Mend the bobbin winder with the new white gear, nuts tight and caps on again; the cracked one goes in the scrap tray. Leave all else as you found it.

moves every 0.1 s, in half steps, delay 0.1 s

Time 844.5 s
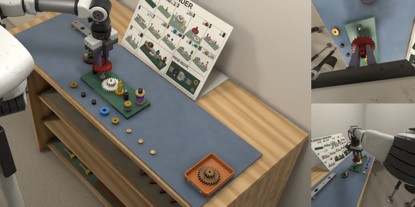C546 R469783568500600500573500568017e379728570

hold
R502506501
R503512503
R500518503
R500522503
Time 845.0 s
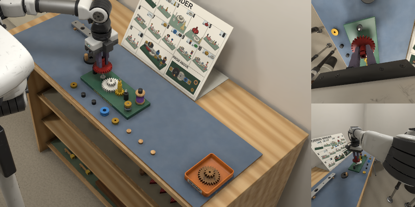C546 R469784568500600499573501568017e379729570

R502522501
R500520500
R500520500
R500518500
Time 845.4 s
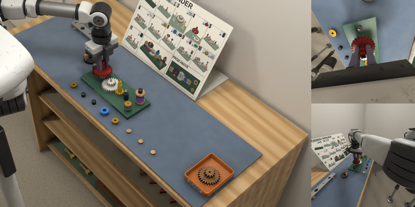C546 R469789568500600500573500568017e379731571

R502514501
R502512501
R500510503
R500508503
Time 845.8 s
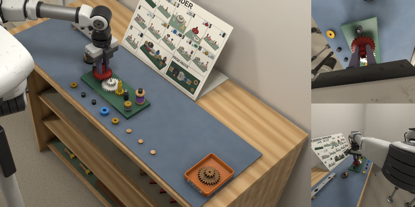C546 R469792568500600500573500568017e379732571

R500508503
R502510501
R500510500
R499508502
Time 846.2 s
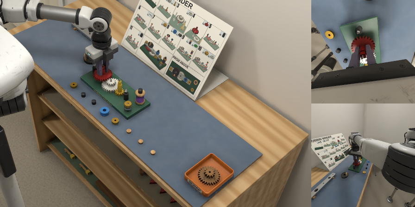C546 R469794568500600500573500568017e379733571

hold
R499502502
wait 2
R500500500500500500514
hold
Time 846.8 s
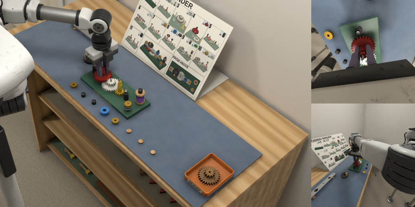C546 R469795568500600500573500568017e379734571

hold
hold
hold
hold
R500488500
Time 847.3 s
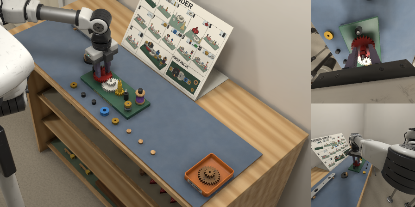C546 R469795568500600500573500568031e379734571

R500474500
R502462501
R502452501
R498444506
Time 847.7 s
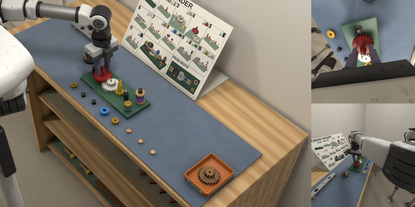C546 R469790568500600500573500568031e379731571

R494442513
R488460537
R482482560500500500504
R479500573
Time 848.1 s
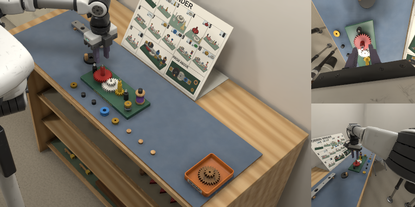C546 R468779572500600500573500568031e378726569

R481506577500500500507
R480506579
R478504580502500501511
R475504578
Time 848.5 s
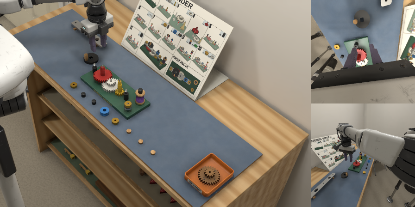C546 R464780588500600499573500568038e375728569

R476504574
R479504576
R481504580
R480504582
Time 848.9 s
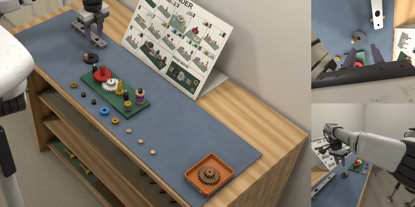C546 R458780605500600500573500568042e376729569

R478502580501500498505
R478502580
R477504579
R479512573502500501500
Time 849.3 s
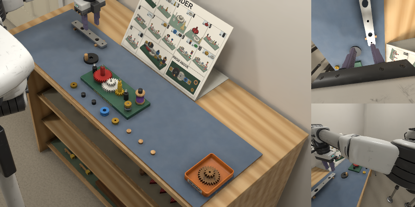C546 R454781622500600499573500568042e380731571

R481524565502500501505
R488542547502500501497
R493554528
R497556510
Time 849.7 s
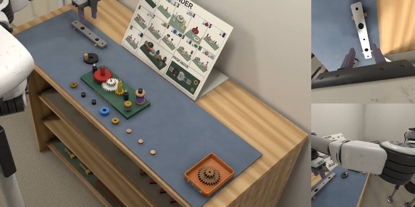C546 R450786635500600499573500568047e385734573

R499550502501500498507
R500544497
R498538499
R497532500
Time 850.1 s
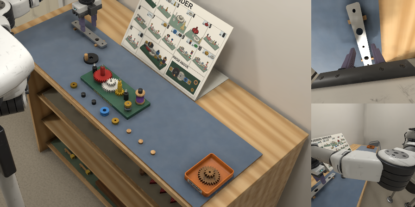C546 R449797637500600500573500568044e385739573

R497526500
R500520500
R500516500
R500510500
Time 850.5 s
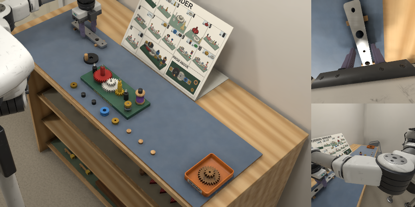C546 R449803637500600500573500568044e384742573

hold
hold
hold
R502500501500500500494
hold
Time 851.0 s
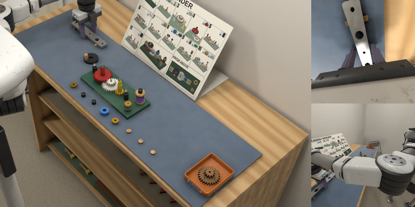C546 R449804637501600500573500568044e384743573

hold
hold
R501500498
R501500498500500500495
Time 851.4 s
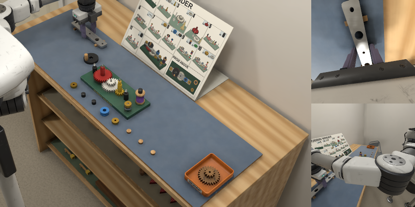C546 R449804637501600500573500568038e384743573

hold
R500500500500500500495
hold
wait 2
R500490500500500500495
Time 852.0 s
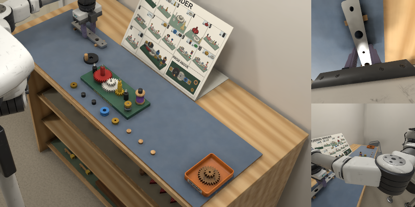C546 R449804637501600500573500568032e384743573

R500478500
R500466500
R501458498
R503448497500500500504
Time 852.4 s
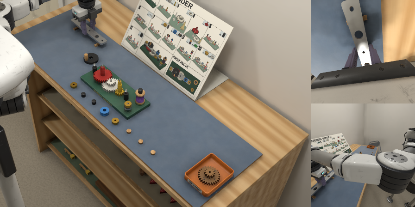C546 R449799637501600500573500568032e384741573

R501440496
R502434491
R505432484
R512442469e494476495
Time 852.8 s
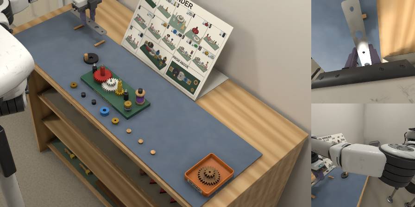C546 R450786635501600500573499568032e384735573

R517456454
R521474440
R524488432
R524496429
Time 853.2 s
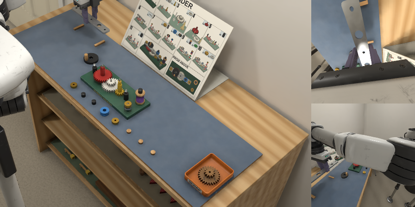C546 R454778625500600501573499568032e382730571

R524498429
R524498429
R524498429
R524498429
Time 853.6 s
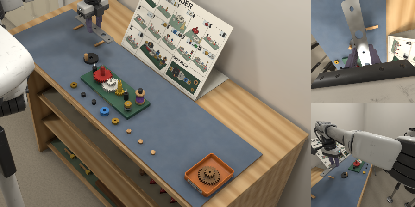C546 R459778610500600501573499568032e378729570

R524500429
R526502431
R526504431
R526502431
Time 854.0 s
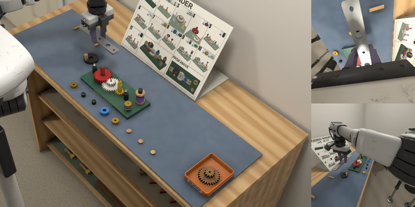C546 R464778595500600500573499568032e377728570

R524498429
R524498429
R524502432
R525502438
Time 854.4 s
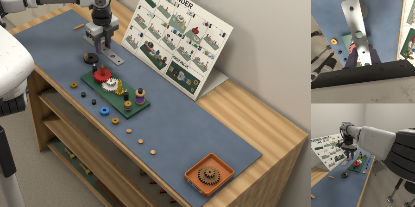C546 R470778580500600500573499568032e379726570

R522500441
R520500447
R517498454
R513498459
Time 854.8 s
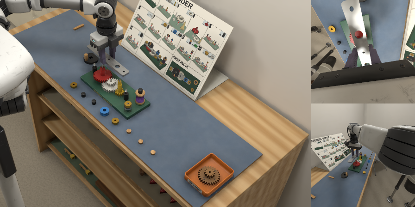C546 R474779568500600500573500568032e383725571

R511502465
R507510475
R506518487
R502518494
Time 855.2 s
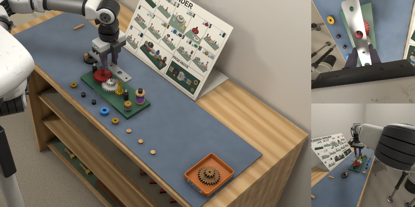C546 R476780561500600500573500568032e386724572

R500514500
R499510502
R499508502e500512503
R500508500
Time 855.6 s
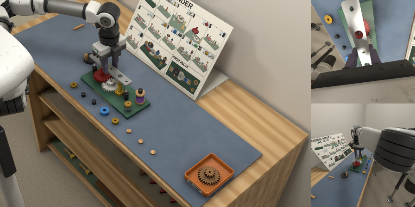C546 R477783561500600500573500568032e387726572

R500510500
R498510499
R498508499
R500504500
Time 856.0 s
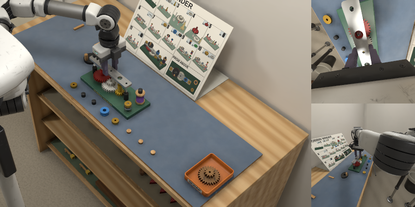C546 R476785561500600500573500568032e387728572

hold
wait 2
R498500499
R498502499
R498504499
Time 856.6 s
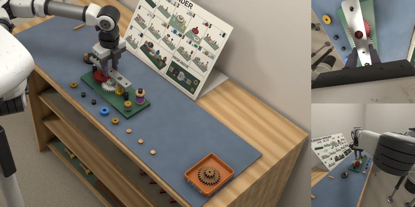C546 R476786561500600500573500568032e387728573

R500504500
R500506500
R500508500
R500508500
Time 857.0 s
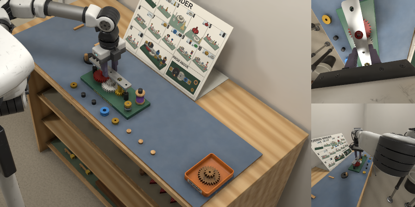C546 R476787561500600500573500568032e386729573

R500508500
R500508500
R500508500
hold
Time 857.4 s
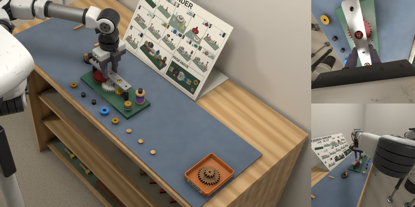C546 R476789561500600500573500568032e386730573

hold
hold
R500500497
hold
hold
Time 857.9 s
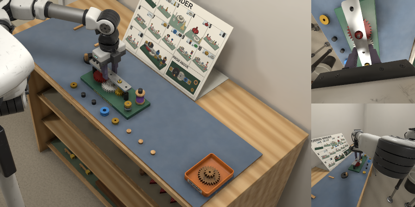C546 R476790561500600500573500568032e386730573

hold
R500500500
R501502498
R501504498
hold
R500502500
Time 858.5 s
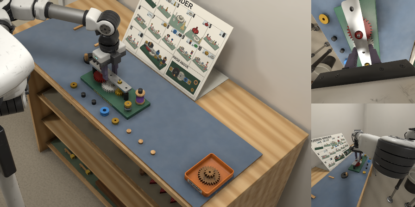C546 R476790560500600500573500568032e387730573

R498504499
R498504499
R498506499
hold
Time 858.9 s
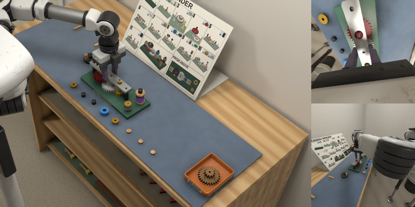C546 R476791560501600500573499568032e386730573

hold
hold
R498508499
R497512500
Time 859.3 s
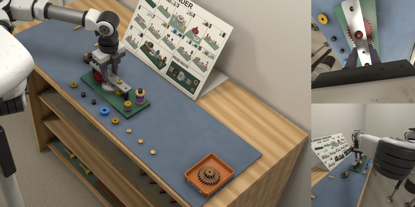C546 R476791560501600500573499568032e386731573

R497514500
R500512500
R500516500
R498518499500500503500
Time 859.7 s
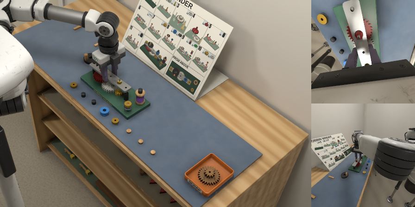C546 R476792560501600500573499568032e386731573

R498522499
R500524500
R500526500
R500528500
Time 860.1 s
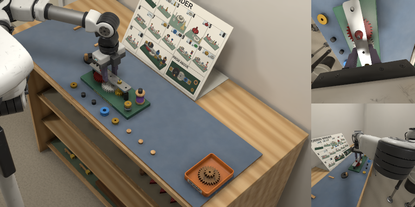C546 R476792560501600501573499568032e387731573

hold
hold
hold
hold
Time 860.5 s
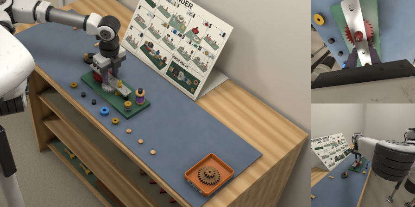C546 R476795560500600500573500568032e387733573

R500502500
R500504500
R500504500
hold
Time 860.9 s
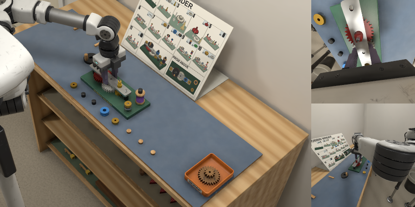C546 R476795560500600500573500568032e387733573

hold
R500504500500500500514
R500504500500500500512
hold
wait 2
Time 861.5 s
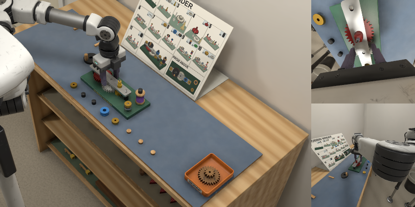C546 R476796560500600500573500568046e387733573

hold
hold
hold
R500488500
R500474500
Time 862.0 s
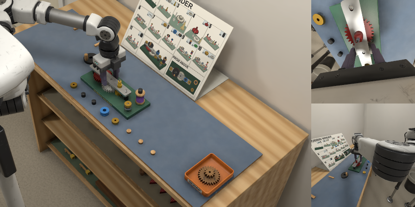C546 R476796560500600500573500568044e387733573

R500462500
R500456500
R497448497500496500500
R491444498500488500500
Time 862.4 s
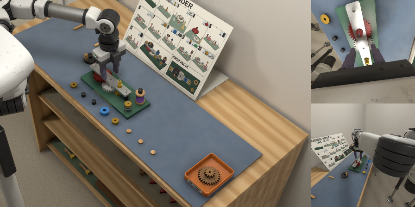C546 R476787560500600500573500568044e387729573

R470458502500468500500
R451478506499450502503
R444494506499440502500
R445502501500438500496
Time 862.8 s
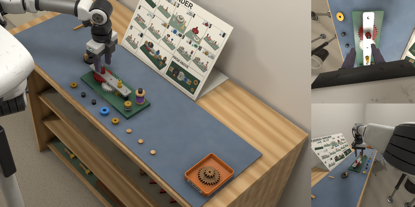C546 R469780561500600500552500585044e380724570

R449504500500438500500
R450502501500438500500
R452502502500438500497
R453504503500438500500
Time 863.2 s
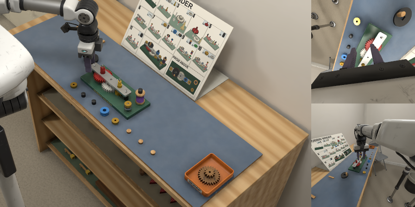C546 R458780561500600500508500600038e369721564

R455508502499438502500
R453512501499438502500
R456524500500438500500
R462536500500440500500
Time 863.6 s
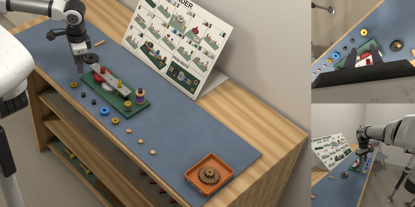C546 R448782561500600500463500593038e359718557

R473546501500448500500
R485554503500458500500
R494552501500476500500
R498546499
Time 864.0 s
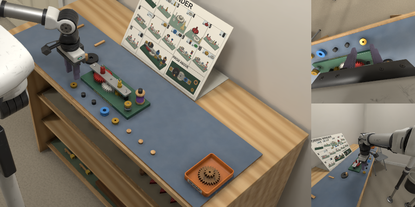C546 R443793561500600500433500574038e354718554

R500540500
R500538500500500500500
R500534500
R500528500
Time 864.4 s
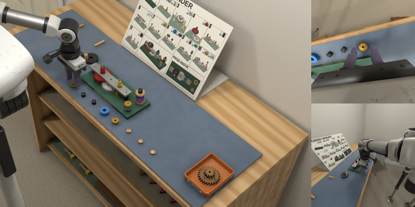C546 R443801561500600500432500573038e355722556

R500520500
R500512500
R500506500
hold
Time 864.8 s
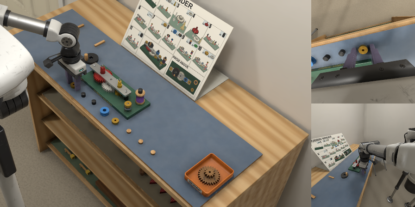C546 R443805561500600500432500573038e355724557

hold
hold
R500500500500500500495
R498498499
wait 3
